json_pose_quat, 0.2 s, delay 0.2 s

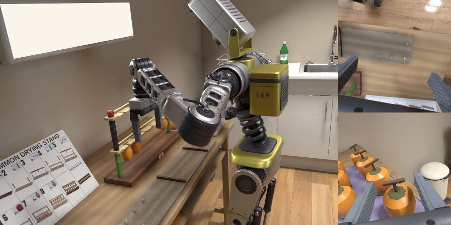R 386 -555 864, 89 -39 -24, -41 -91 -1, 59. L 220 400 1131, 0 0 -100, 0 100 0, 110. Base. Camera -331 1128 1489, 51 -80 -31, -85 -51 -9
{"right": {"position": [0.386, -0.555, 0.864], "rotation": [0.126, 0.769, -0.165, 0.605], "gripper": 0.059}, "left": {"position": [0.220, 0.400, 1.131], "rotation": [0.000, 0.000, -1.000, 0.000], "gripper": 0.110}, "base": [0.000, 0.000, 0.000]}

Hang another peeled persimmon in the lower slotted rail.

{"right": {"position": [0.384, -0.555, 0.830], "rotation": [0.127, 0.770, -0.166, 0.603]}}
